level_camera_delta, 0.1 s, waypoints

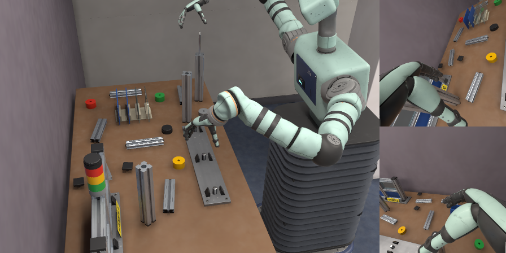R 14 685 1702, 12 68 -72, -99 12 -5, 81, tips 13 -10 103, 18 89 104, 3 89 105. L 40 818 1075, 1 100 1, 89 0 -45, 81, tips 13 10 103, 18 -89 104, 3 -90 105. Base. Camera 1142, 0 58 81, 100 0 0

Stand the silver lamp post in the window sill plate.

R480510570477522496500t500500500 L501500500499499501500 B500500500
